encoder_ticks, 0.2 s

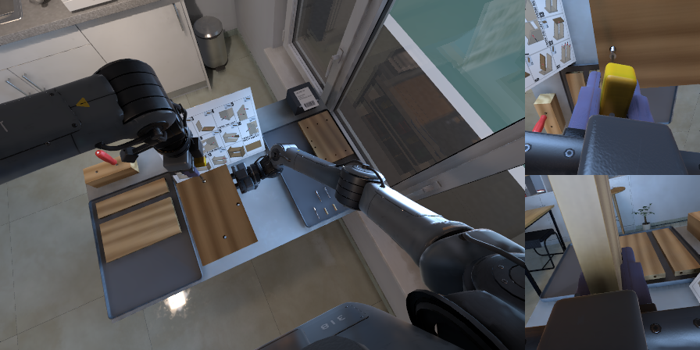R joints 37 13 -62 39 -51 55 -1, 467 38 207, 0 100 2, 100 0 0, 20. L joints 112 14 -116 100 -67 18 68, 469 57 431, -1 1 -100, -96 27 1, 26. Torso joints 655. Base. Camera 209 -21 960, 30 -13 -94, -40 -92 0
2465,2194,1337,2491,1473,2678,2037,20,3326,2212,726,3183,1286,2258,2823,26,655,0,0,2048

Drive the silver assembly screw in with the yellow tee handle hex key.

2461,2199,1348,2504,1469,2662,2038,0,3330,2198,702,3184,1305,2258,2669,0,654,0,0,2048
